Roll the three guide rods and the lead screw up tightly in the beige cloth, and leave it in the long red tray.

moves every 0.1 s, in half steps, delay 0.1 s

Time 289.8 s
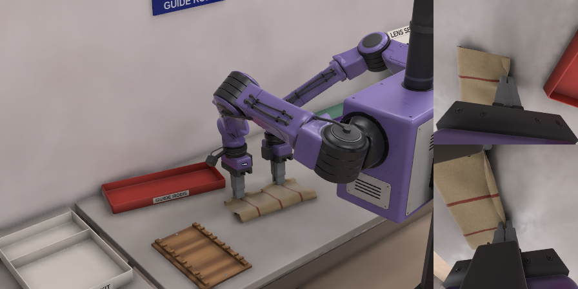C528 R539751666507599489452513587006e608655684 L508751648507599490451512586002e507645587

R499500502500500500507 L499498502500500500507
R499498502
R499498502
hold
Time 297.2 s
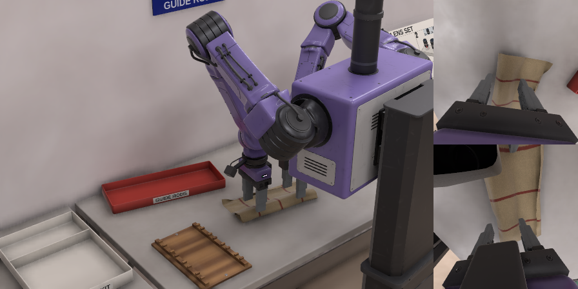C528 R548747645500600501451500587056e577638703 L519747629500600502450498587056e492616606

R499530502 L500530500
R500526500 L501524498
R501518498 L500518500
L501512498
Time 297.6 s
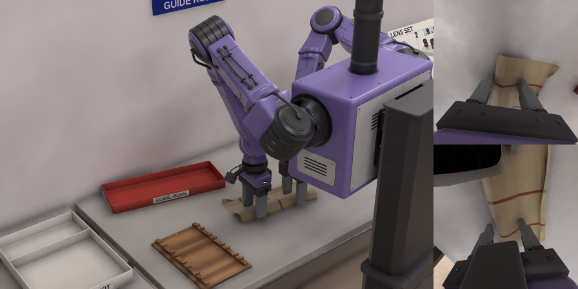C528 R548751645501600501451500587056e576641702 L519751629500600502450498587056e493619609

R500506500
L498504499
hold
hold
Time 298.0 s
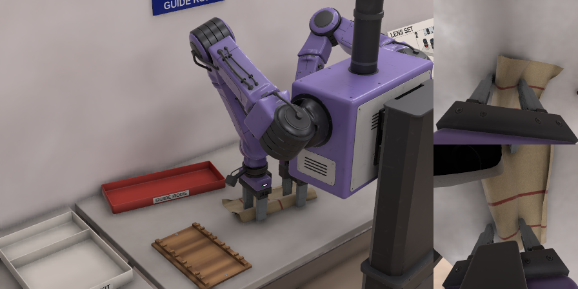C528 R548753645500600501451500587056e575642702 L519753629500600502450498587056e493620610

R500500500500500500495 L500500500500500500495
hold
hold
hold
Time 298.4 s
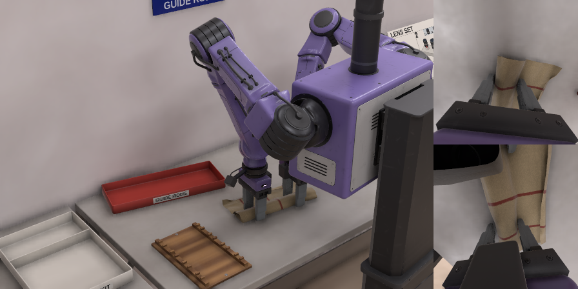C528 R548753645500600501451499587051e575642702 L519753629500600502450498587051e493621610

R500502500500500500495 L500500500500500500495
hold
R500502500500500500496 L502500501500500500496
R500502500
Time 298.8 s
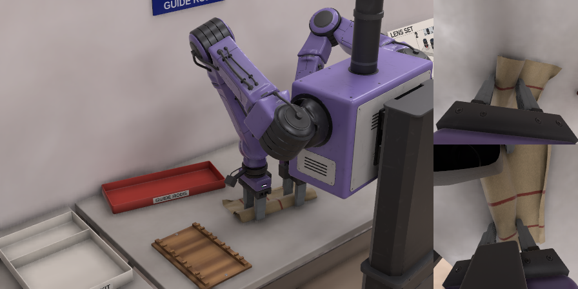C528 R548753645500600501451499587046e575642702 L519753629500600503450498587046e493621610

hold
hold
R500502500500500500495 L500502500500500500496
hold
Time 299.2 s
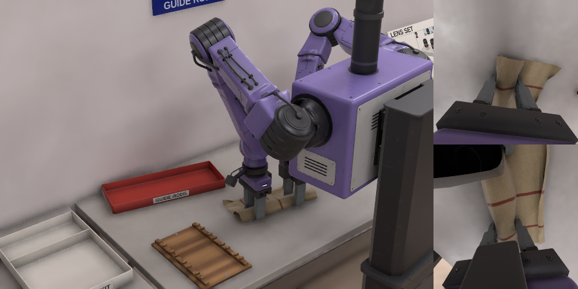C528 R548753645500600501451499587040e575642702 L519753629500600502450498587040e493621610

hold
R500504500498500499492 L500500500500500500492
hold
hold
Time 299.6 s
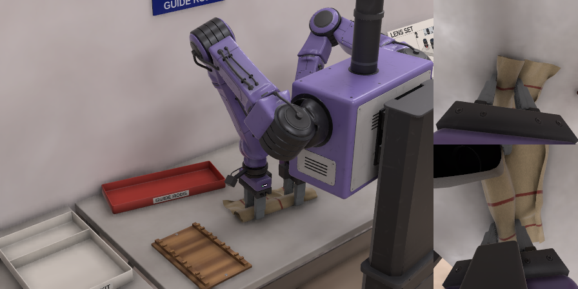C528 R548753645500600501451499587039e575642702 L519753629500600503450498587039e493621610

L500502500500500500504
R500504500500500500490 L500502500500500500490
R500504500500500500490
R500504500500500500490
hold
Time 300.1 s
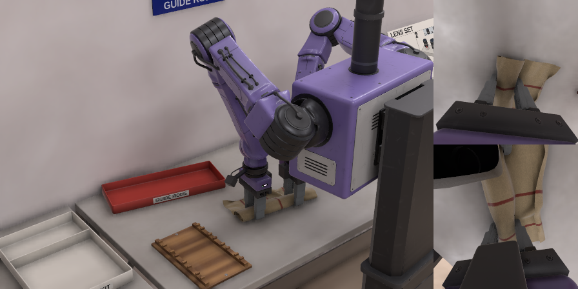C528 R548753645500600501451499587038e575642702 L519753629500600503450498587039e493621610

hold
hold
hold
hold
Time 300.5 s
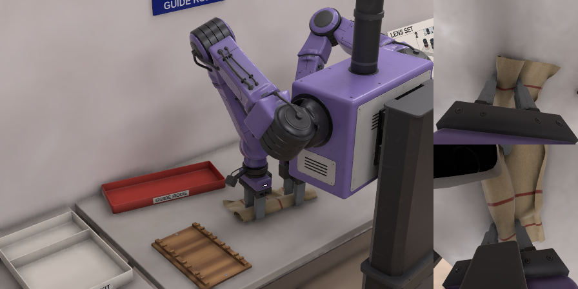C528 R548753645500600501452499588038e575642702 L519753629500600503450498587039e493621610

hold
hold
hold
hold
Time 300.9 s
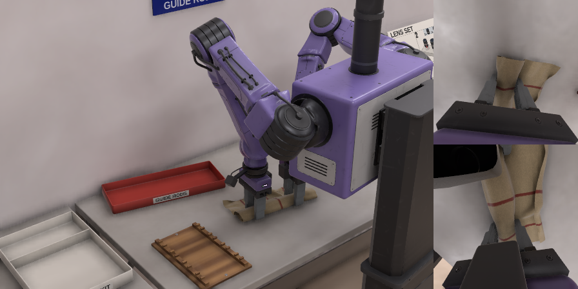C528 R548753645500600501452499588038e575642702 L519753629500600503450498587039e493621610

hold
hold
hold
hold
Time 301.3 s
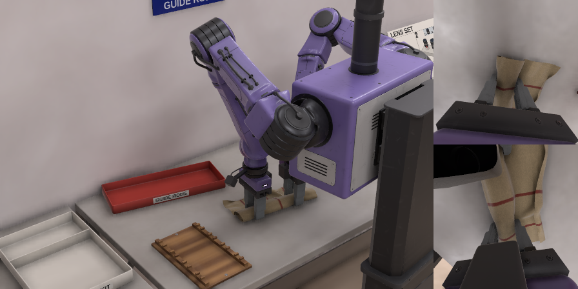C528 R548753645500600501452499588038e575642702 L519753629500600503450498587039e493621610

hold
hold
hold
hold
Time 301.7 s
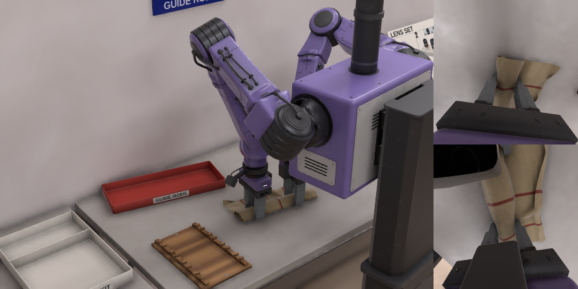C528 R548753645500600501452499588038e575642702 L519753629500600503450498587039e493621610

hold
hold
hold
hold
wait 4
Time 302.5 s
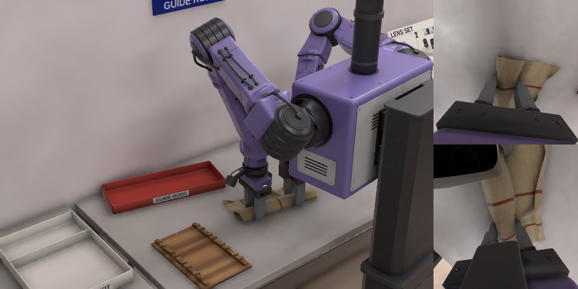C528 R548753645500600501452499588038e575642702 L519753629500600503450498587039e493621610

hold
hold
hold
hold
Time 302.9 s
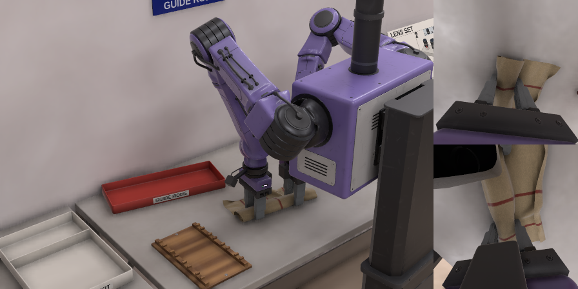C528 R548753645500600501452499588038e575642702 L519753629500600503450498587039e493621610

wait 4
R500498500 L500496500
R500492500 L499490502
R497480500e509490505 L496478502
R493468499 L492468501
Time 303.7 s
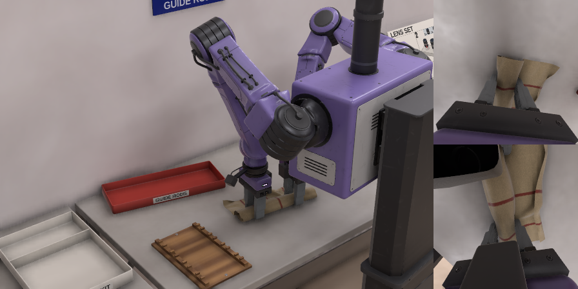C528 R548752645500600501451499587038e575641702 L519752629500600502450498587038e493620610

R486454501500502500500 L483454501500502500500
R476448501500502500490 L473448504500502500490
R463446503500504500490 L459446505500504500490
R451448503500504500491e504474493 L448450506500504500491
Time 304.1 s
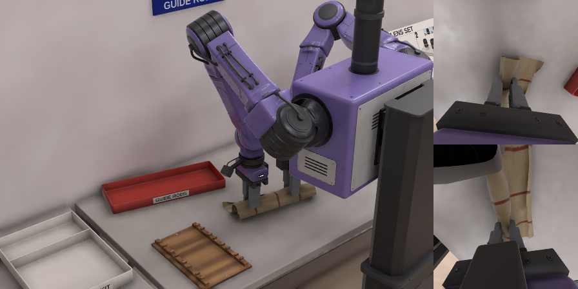C528 R546745645500600500452500588019e577637702 L516744630500600503451498587019e492615605

R438456502500504500481e495484490 L435458506500504500491
R428462502500504500500e488494487 L426466503500504500490e444500424
R418474501500504500500e476504482 L414476503
R409482502500504500500e468512476 L405484501500504500500
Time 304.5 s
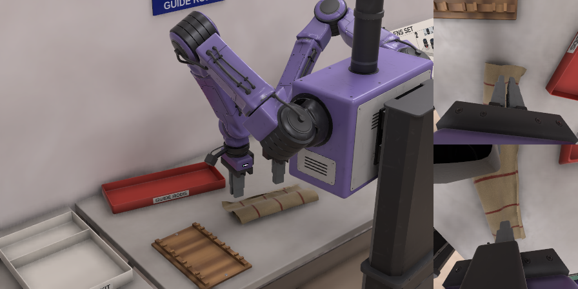C528 R533736646500600501455500589000e576633700 L503737631500600503453497588000e481612589

R399492502500504500500e462522473 L394490502
R391494502e458528470 L388494502500504500500
R388496505500504500500e456534468 L387496507499504502500
R390498509 L389498511499504502500
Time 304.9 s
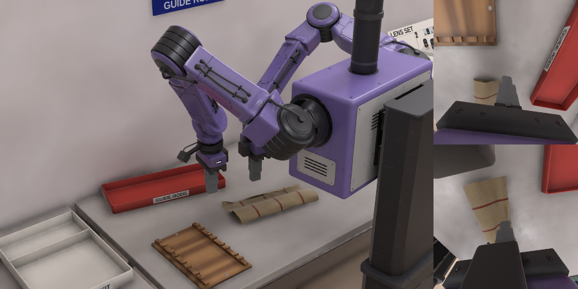C528 R515735646501600501456500590000e569638695 L484735631501600503455498589000e473617577

R395504513500504503500 L395502516499504502500
R399508517500504503500 L400506520
R405512522500504503500e463544463 L406512525500504500500
R409516528502504501500e464552462 L410516529
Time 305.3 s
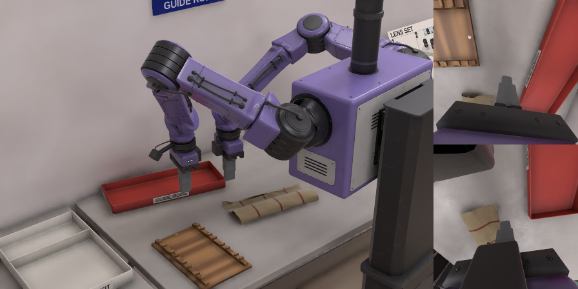C528 R500736648501600500458500591000e564642690 L469736634500600502457498590000e469621573

R419520531502504501500 L418520533500504500500
R428522533502504501500 L427520538502504501500
R441522536 L441518542
R451520543500502503500 L453516547
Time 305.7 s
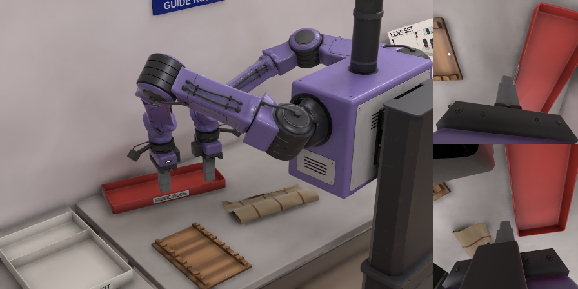C528 R486739653501600501460500592000e558651684 L455739640501600502459498591000e466629575

R460518545 L462514549
R466518547 L467514548
R473516545 L473512545
R481514541 L479510540e503532531
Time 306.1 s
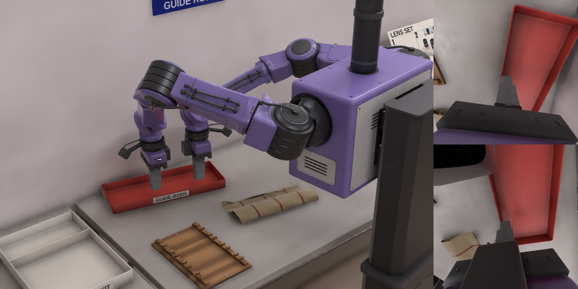C528 R479742661501600500461500592000e556657680 L448742648501600502460498591000e466635582

R487512534 L486512532e502530525
R491514526 L491514526
R494518516 L496520517
R497522510 L497524510
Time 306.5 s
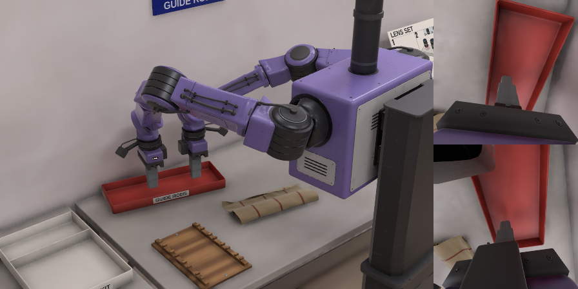C528 R476745666501600500461500592000e555662678 L445744654501600503460498591000e467641587

R499524504 L499526504
R500526500 L499526502
R503524500 L499522502
R502520501 L500522500
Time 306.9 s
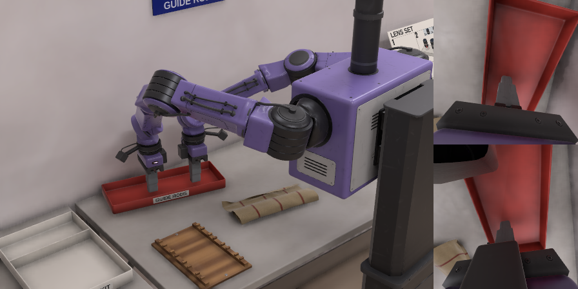C528 R476749667500600500461500592000e555664677 L445748654500600503460498591000e467644589

R502516501 L502516501
R501512498 L502512501
R500508497 L500508500
hold
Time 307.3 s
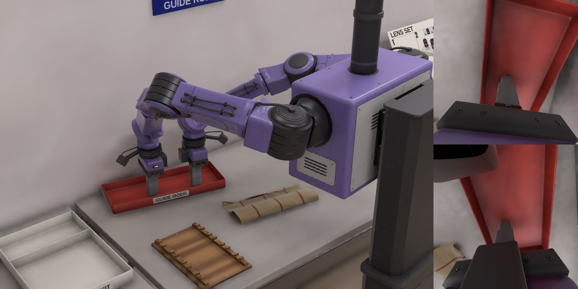C528 R476752667500600500461500592000e554666676 L445751654500600503460498591000e467646590

R500500500
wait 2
R500500500
hold
R500496500 L500494500
R503486500 L503484500
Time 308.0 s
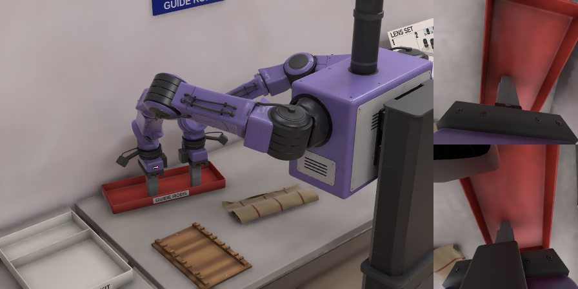C528 R476752667500600501461500592000e554666675 L445752654500600503460498591000e467646590

R508474499e509482523 L507472498
R514462499 L514462496
R523456498 L525456495
R532454496 L538454493
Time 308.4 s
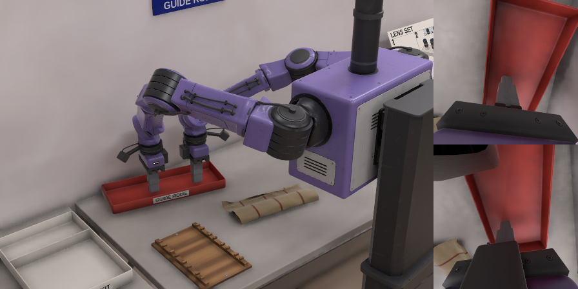C528 R478748667500600501461499592000e555663678 L446747654500600503460497591000e467643589

R546456492 L550456490e504454483
R559460489 L562460489e506456484
R570464488498498499500 L571466487498498499500
R578468488498496499500 L581470485
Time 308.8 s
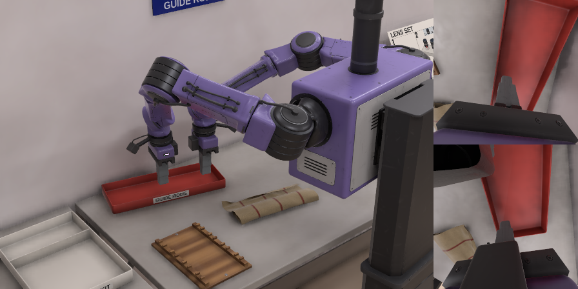C528 R485740665500600501461499592000e560654687 L455740652500600503460497591000e468635586

R585474486e547450550 L588476483498496499500
R591478485500496497500e548454546 L592480481500496500500
R594484485500496497500e550458543 L592486481500496500500
R595490486500496497500e549464538 L593490479498496499500
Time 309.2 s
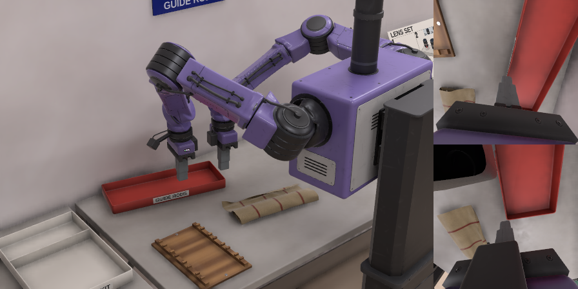C528 R500735663500600501459499591000e567645695 L470736649500600503457497590000e471626585

R597496485500496497500e548468536 L593496479498496499500
R597502485500496500500e547472531 L596502479498496499500
R595508483500496500500e542478528 L595508481500496500500
R594516482498496499500e538484524 L594514482500496500500
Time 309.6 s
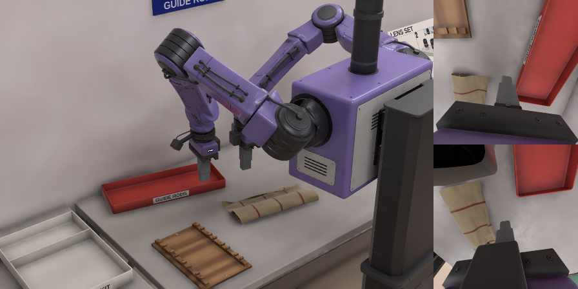C528 R518735660499600501456499590000e578638703 L488735646500600503455498589000e477618589

R588522483500496497500e530494520 L588518483498496499500
R582528483500496497500 L582524483498496499500
R573532485 L572530482
R564536486500496500500 L564536486501498498500e537504547
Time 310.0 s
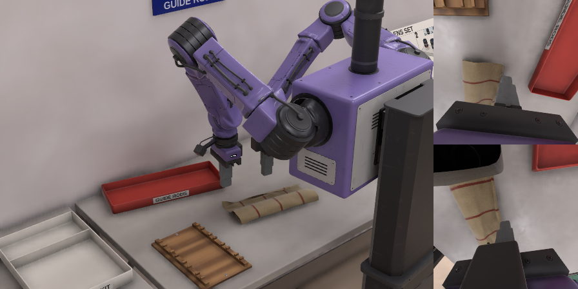C528 R531739657500600501455499589000e582637705 L501738643500600502453498588000e482616595

R552540488 L552540488501498498500e531510544
R540542489 L540542489e528516542
R528540492 L526540491e523516538
R516536493 L514536493
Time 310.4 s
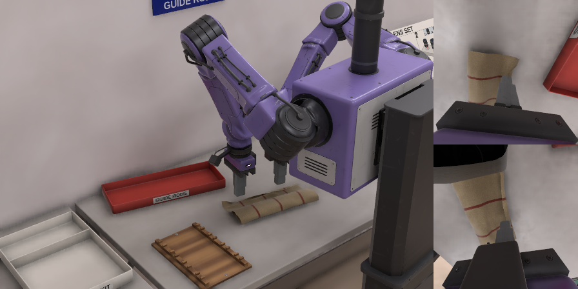C528 R540746655500600501453499588000e583640707 L510746641500600502452498588000e490618605

R507526495 L505526497
R501514498
L501506498
hold
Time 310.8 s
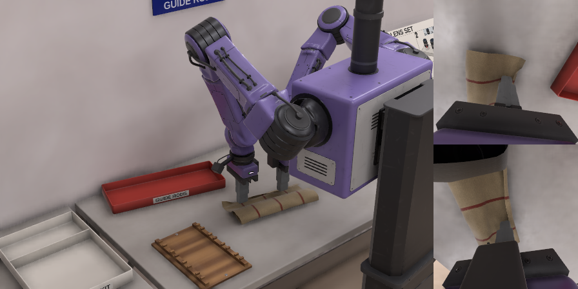C528 R541750655500600501453499588000e582642707 L511749640500600503452498588000e491620608

hold
R500500500
R501504498 L500504500
R501510496 L500510500
R502516494 L500516500
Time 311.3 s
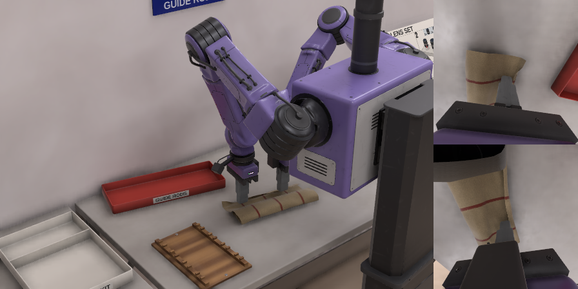C528 R541750655500600501453499588000e582642707 L511750640500600503452498588000e491620608

R501516496 L500516500
R501514498 L500514497
R501510498 L501512498
R500508500 L500508500
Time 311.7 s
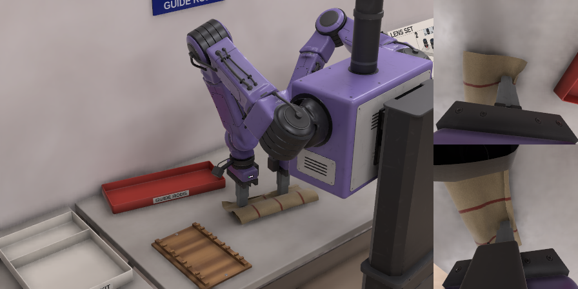C528 R541753654500600501453499588000e580644706 L511752640500600502452498588000e492621610

R500504503 L497504503
R498502506 L496502505
R495502509 L495502509
R494500510 L494502510
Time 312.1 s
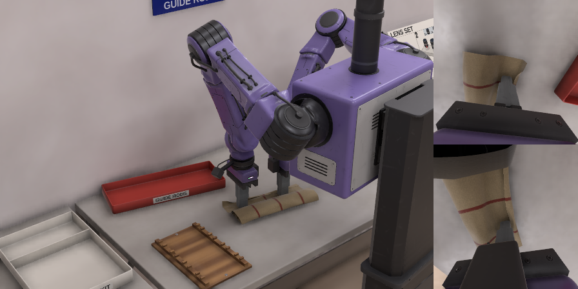C528 R541753655500600501453499588000e580644706 L510753640500600503452498588000e491622610

R493500512 L494502513
R493502512 L494500513
R494502510 L495500512
L496500507
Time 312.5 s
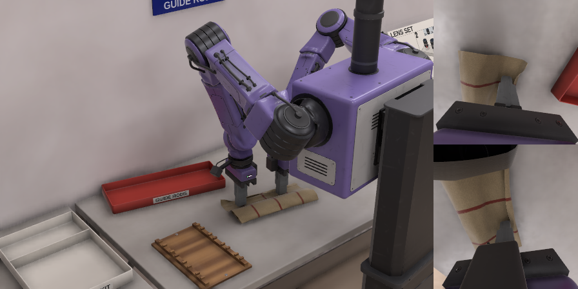C528 R540753656500600501453499588000e581644707 L509753643500600503452498588000e490623610

L497500503
hold
hold
R499498502 L500496500
R499492502 L500492500
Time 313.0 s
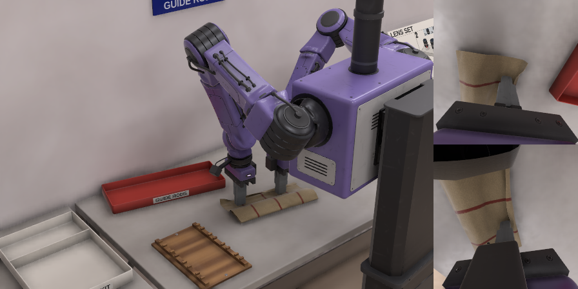C528 R540753657500600501453499588000e581644707 L509753643500600503452498588000e490623609

R502486501e509496505 L498488499
R506482500 L498484496
R511476499 L497478495
R517472499500502500514 L496474489500500500514
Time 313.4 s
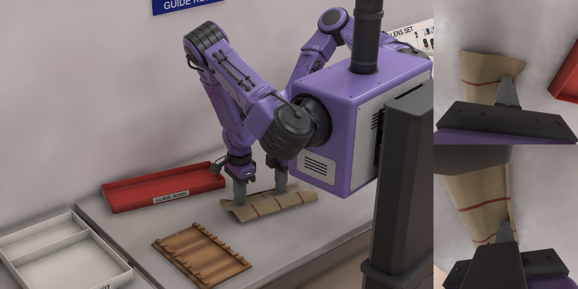C528 R540751657500600501453499588000e582643707 L509751643500600503452498588000e490622608

R525468495500502500507 L494470482500500500507
R533470491500502500513 L495468472500502500523
R543474486 L494470464e494470466
R548478483500500497536 L496476455500502500540e496470468
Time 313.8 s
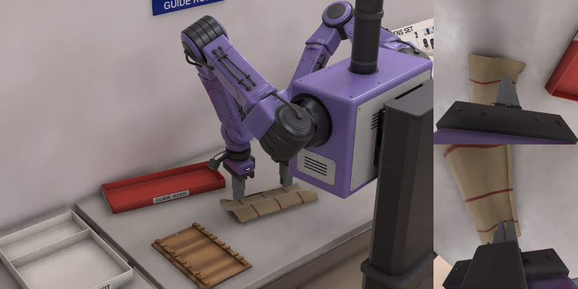C528 R544746656500600501454499589020e585639708 L508746639500600503453498588000e489618604

R551484480 L496484449500500500533e499474473
R549490479500502500517 L497488448500500500520
R549496479500502500500e509498502 L497496451
R548502480500502500514e506502502 L500504453497502500513
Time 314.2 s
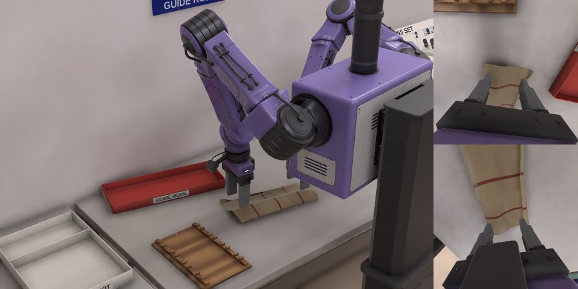C528 R554743652500600501455499589059e588635709 L507743630500600503453497588059e489612599

R543508484e503508505 L501512459
R537514487 L500516466
R526516491 L499518476
R516518493 L500516484
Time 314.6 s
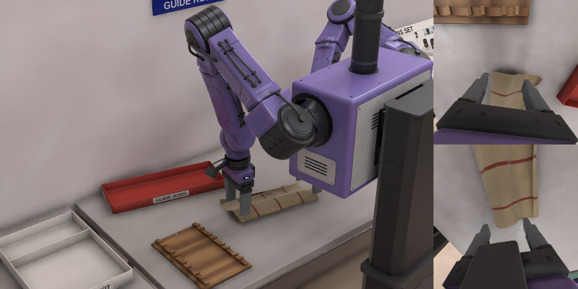C528 R560744650500600501455499589073e589636709 L507745624500600502454498589072e491611600

L499512492
R503506497500500500504 L500506497500500500505
hold
L500500500500500500497
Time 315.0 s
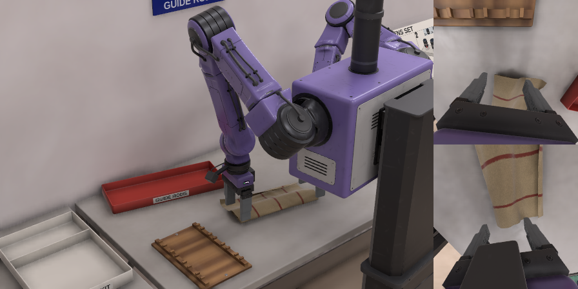C528 R561746649500600501455499589077e588638709 L507747623500600502454498589077e493611603

R501500498500500500497
hold
hold
R500500500
hold
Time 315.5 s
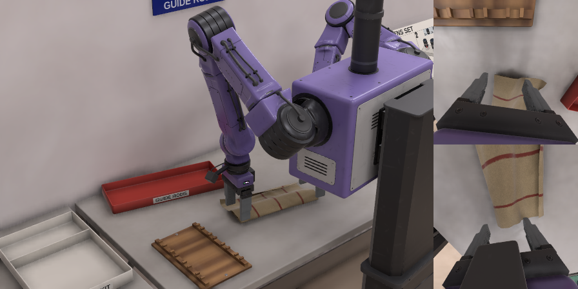C528 R562746649500600501455499589074e588638709 L507746623500600502454498589074e493611603

hold
R499508502 L503506503
R499516502 L507512504
R500522500 L507520504
R500524500 L504522501
R502522501 L502522501
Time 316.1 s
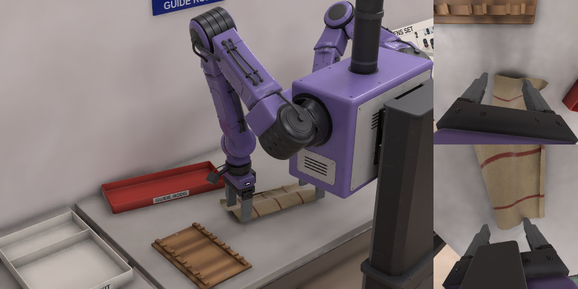C528 R561749649500600501455499589074e587640709 L508748623500600502454498589074e494613605

R502518501500500500496 L500518500500500500496
R502512501 L499514502
R500508500 L498510499
hold
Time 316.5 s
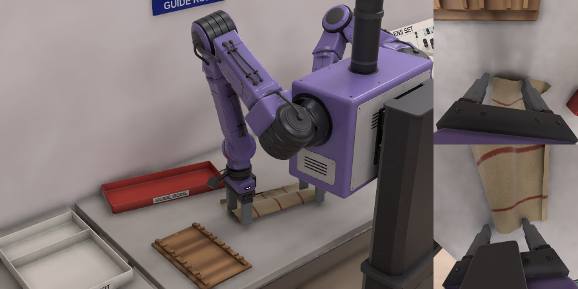C528 R562752650500600501455500589070e586642709 L508752624500600502454498589070e494616608

hold
hold
R500500500500500500492 L500500500502500501492
hold
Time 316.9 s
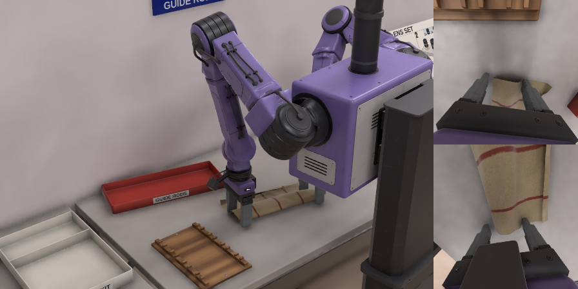C528 R562752650500600501455500589070e585643709 L508752623500600502454498589070e494616608

R500502500
hold
hold
hold
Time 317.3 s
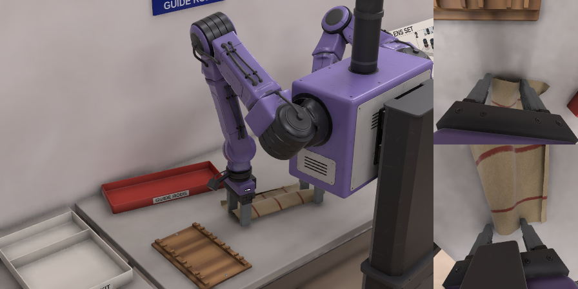C528 R562753650500600501455500589062e585643709 L508752623500600502454498589062e494616608

R500500500500500500492 L500498500500500500492
hold
hold
L500500500
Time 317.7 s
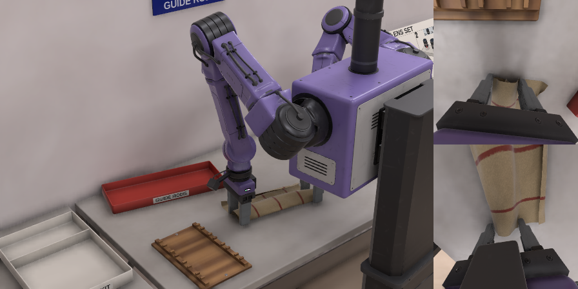C528 R562753650500600501455500589054e585643709 L508752623500600502454498589054e494616608

hold
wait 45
R500500500500500500492 L500500500500500500490
L500500500500500500490
hold
